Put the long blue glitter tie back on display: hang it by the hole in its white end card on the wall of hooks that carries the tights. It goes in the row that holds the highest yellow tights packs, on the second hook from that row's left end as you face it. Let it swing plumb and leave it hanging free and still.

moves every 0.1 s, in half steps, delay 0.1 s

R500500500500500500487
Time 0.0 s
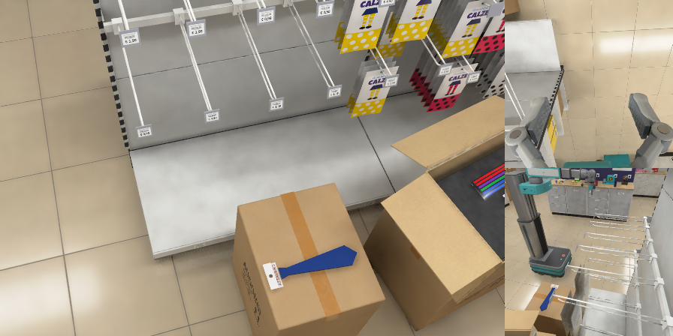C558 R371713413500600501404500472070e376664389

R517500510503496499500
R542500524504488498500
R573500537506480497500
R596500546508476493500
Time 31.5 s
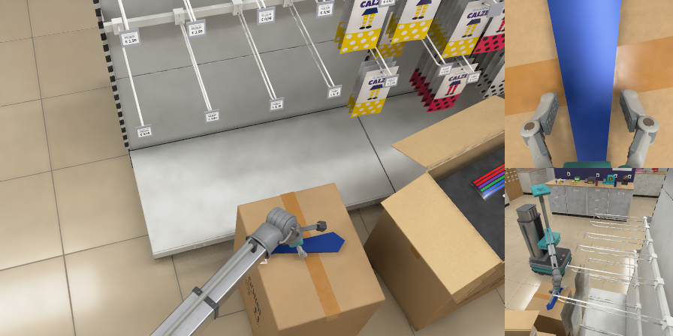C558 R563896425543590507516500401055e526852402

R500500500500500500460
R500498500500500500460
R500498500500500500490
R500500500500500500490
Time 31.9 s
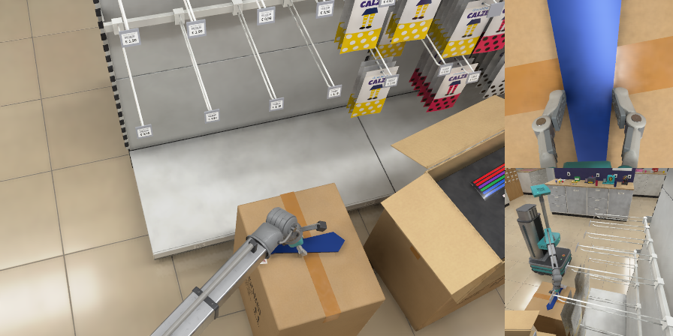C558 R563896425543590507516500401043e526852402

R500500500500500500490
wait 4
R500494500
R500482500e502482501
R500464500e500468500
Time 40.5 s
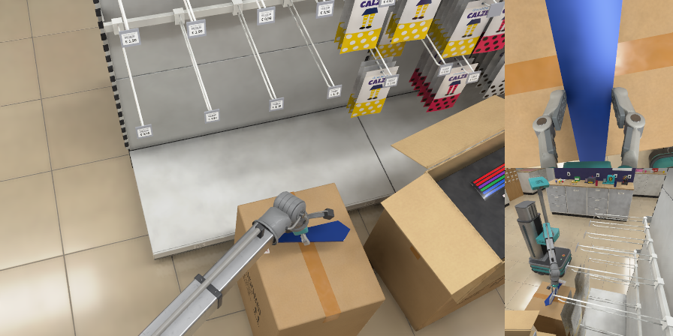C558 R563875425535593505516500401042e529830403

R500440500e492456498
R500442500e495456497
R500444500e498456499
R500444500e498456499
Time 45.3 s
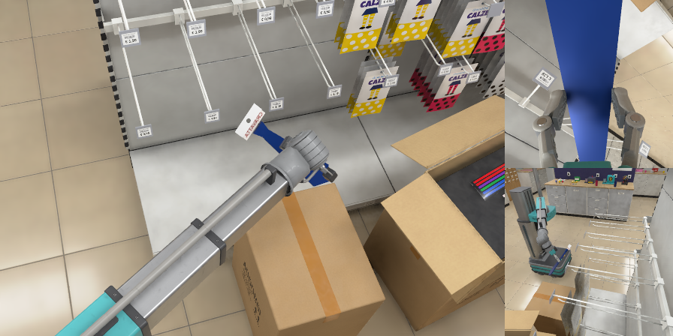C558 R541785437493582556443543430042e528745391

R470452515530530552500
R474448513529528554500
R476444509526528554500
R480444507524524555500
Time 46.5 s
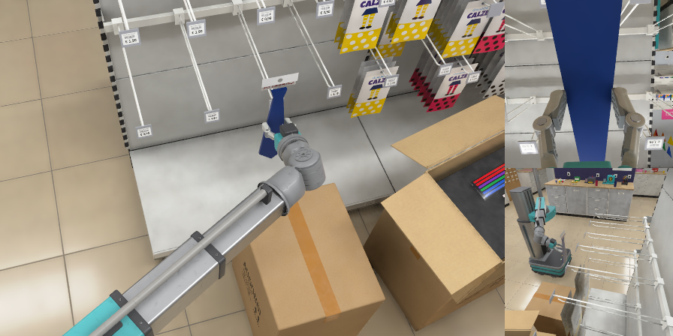C558 R531765441475541588404501472042e526746380

R436506523496500500500
R426506524496500500500
R418504527497500498500
R411504530497500498500
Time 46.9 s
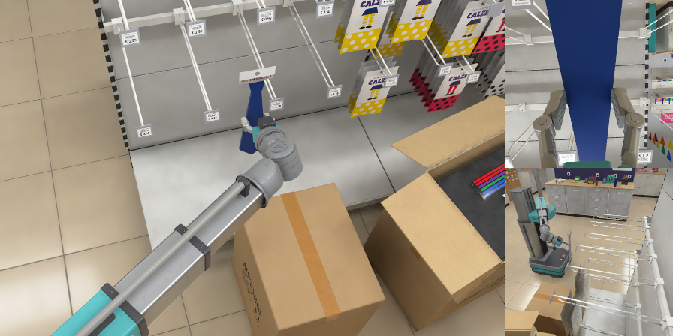C558 R516767446474543586404500472042e515746385

R408504532
R410504536498500499500
R422502540498500499500
R434502543
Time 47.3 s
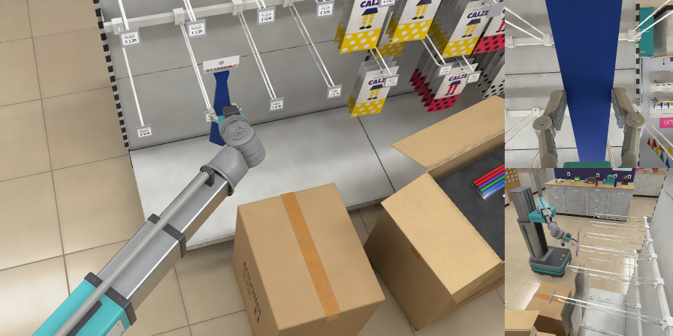C558 R495768455475545586404500472042e494746392

R450500547
R460500549
R475500543
R487500534
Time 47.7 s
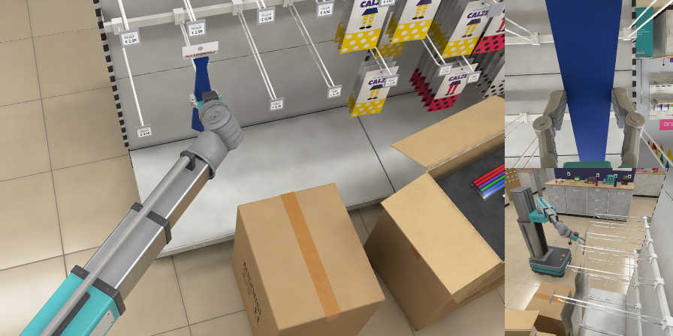C558 R487768464475545585404500472042e487746399

R492498526
R494496522502500501500
R494490522505500503500
R493482524510500503500
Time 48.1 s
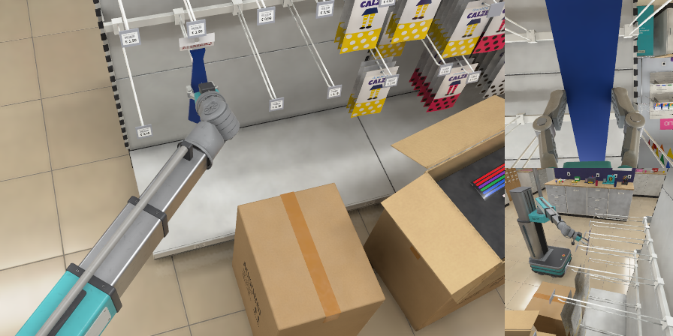C558 R485767470475544586404500472042e486746405

R493478521512500502500
R495478518512500502500
R496480516511500504500
R497480514511500504500
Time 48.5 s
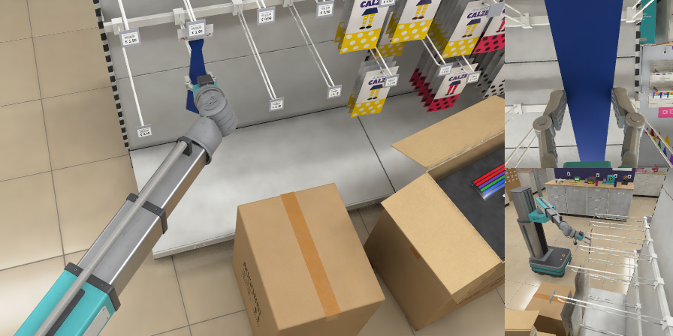C558 R484763475474535590404500472042e485746409

R496480511511500504500
R496482511511500502500
R498488508506500501500
hold
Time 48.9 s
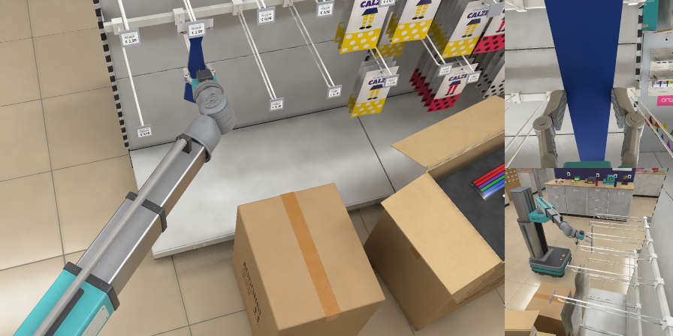C558 R483760477473529592404500472042e485746410

hold
hold
R497500501
hold
R498502503498500499500
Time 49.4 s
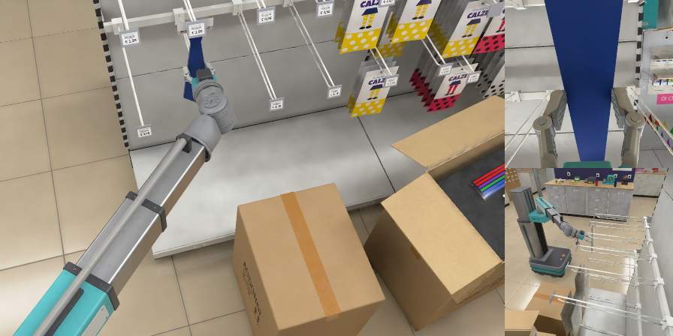C558 R483760477473529592404500472042e485746410

R500504504
R499504506497500498500
R497504505
R497506505497500498500
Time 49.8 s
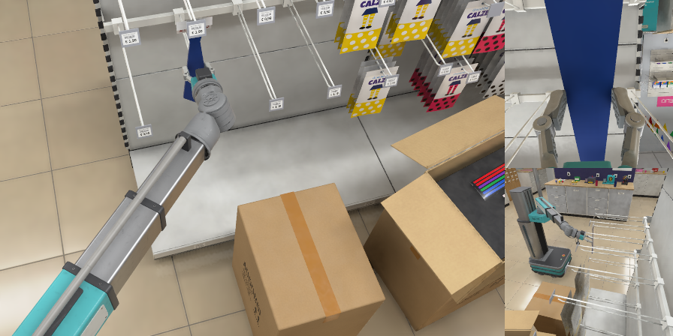C558 R482760478473530591404500472042e484746411

R499506506496500500500
R498506508496500500500
R497504510
R496502516498500499500
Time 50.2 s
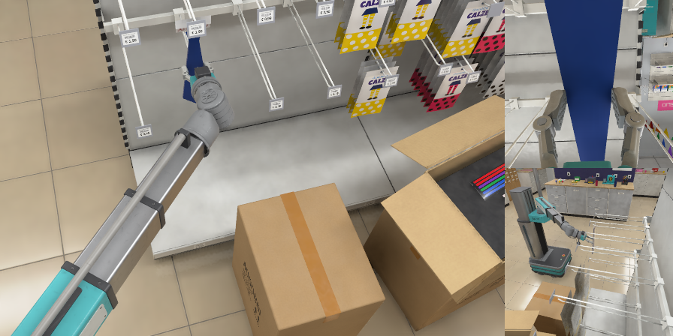C558 R482762480473533591404500472042e484746413

R494502522498500499500
R492502526
R492500526
R493500524
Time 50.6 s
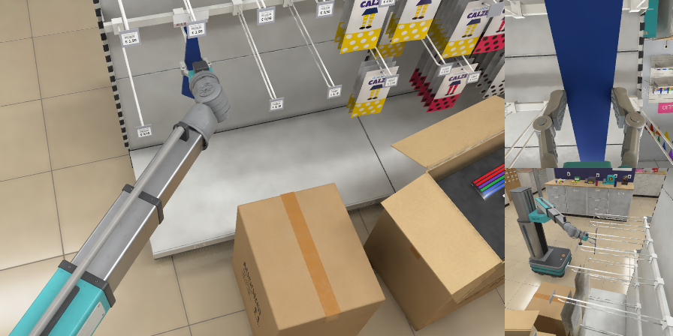C558 R480762484473534590404500472042e483746417

R494500519
R496500511
hold
hold
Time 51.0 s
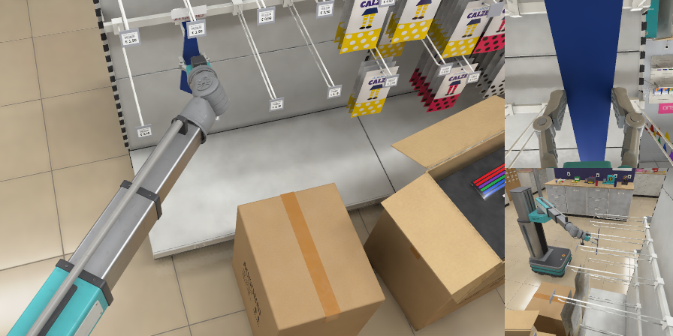C558 R479762488474534590404500472042e482746421

R500500500
R500500500500500500528
hold
hold
hold
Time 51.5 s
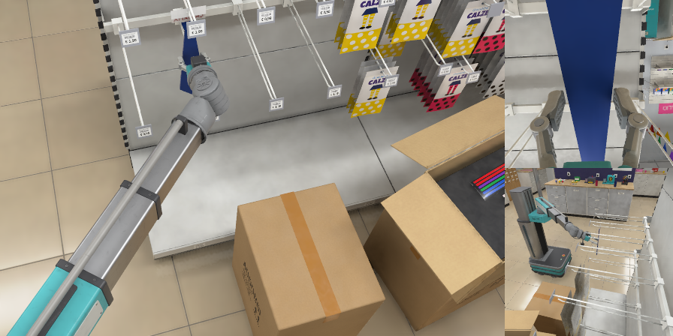C558 R479762488474534590404500472048e482746421

hold
hold
hold
hold
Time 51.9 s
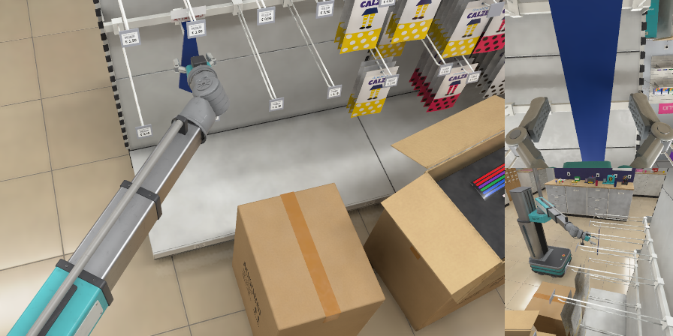C558 R479762488474534590404500472070e482746421

R502500497
R506500481
R512500459
R518498437
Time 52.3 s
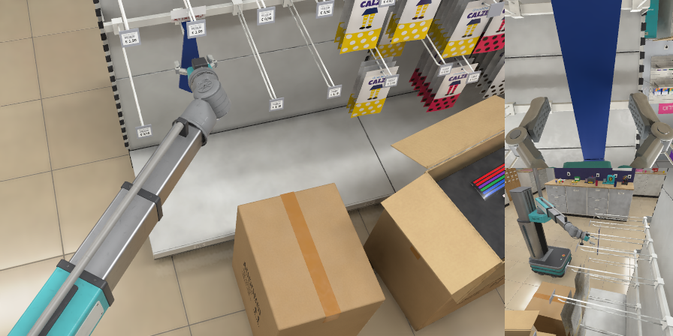C558 R480762485474534590404500472070e482746420

R520500424
R523500419
R523500419
R523500419
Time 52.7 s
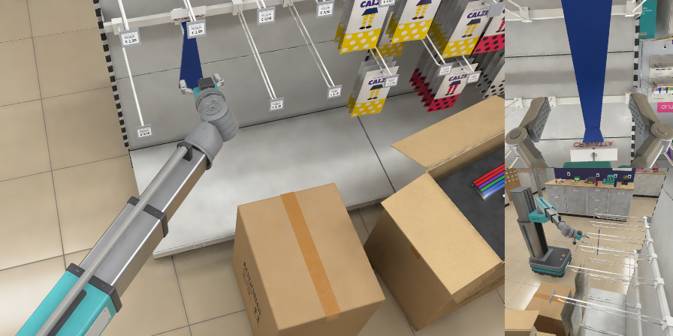C558 R486762467474534590404500472070e486746401

R522500421
R519500435
R512500454
R507500479
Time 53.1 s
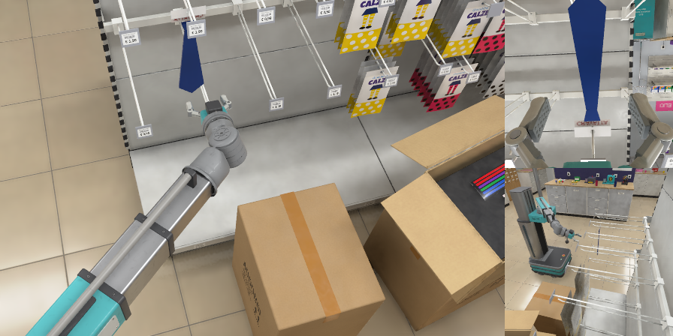C558 R489762454474534590404500472070e489746390

hold
hold
hold
hold
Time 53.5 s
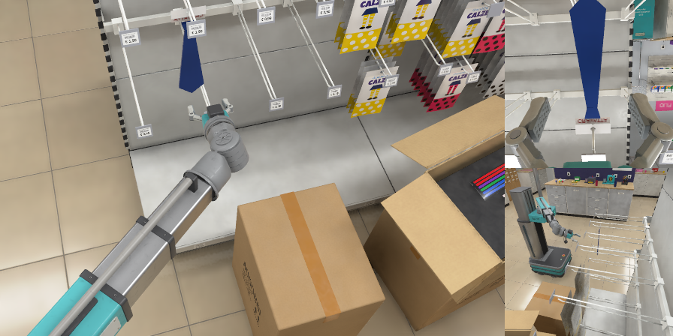C558 R490762452474534590404500472070e489746387

hold
hold
hold
hold
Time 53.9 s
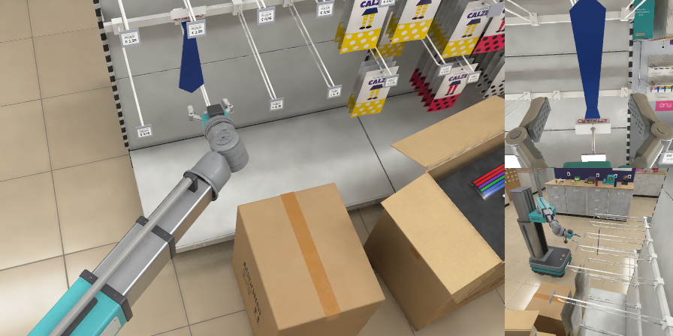C558 R490762452474534590404500472070e489746387

hold
hold
hold
hold
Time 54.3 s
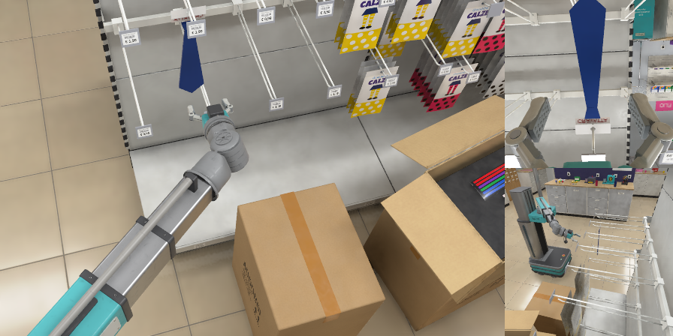C558 R490762452474534590404500472070e489746387

done
